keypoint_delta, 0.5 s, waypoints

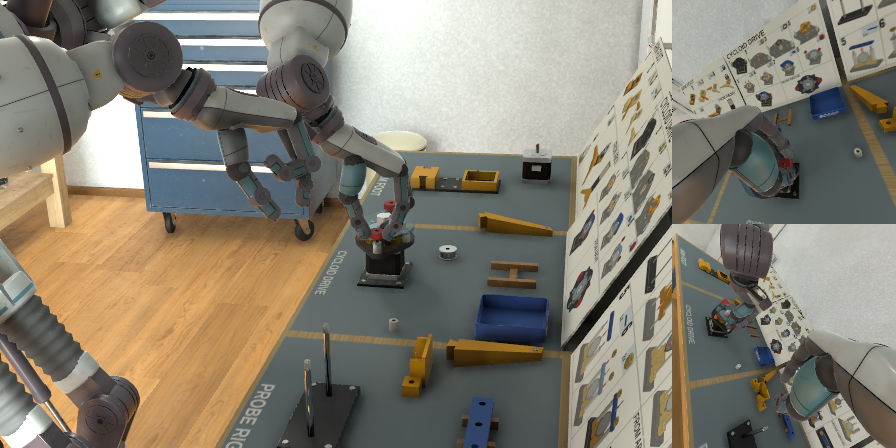R -79 437 1177, 29 95 -14, 86 -20 48, 10, tips 21 36 153, 24 79 155, 9 55 93. L 41 580 1425, 0 100 -1, -98 -1 -19, 14, tips 23 -39 153, 34 -73 154, 8 -75 154. Base. Camera 691, -1 37 93, 100 4 0

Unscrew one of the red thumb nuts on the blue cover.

R501500502497500497505498502t500500500i499500501m500500500 L500500500528501490473500517t498474490i497512495m500513494 B500500500
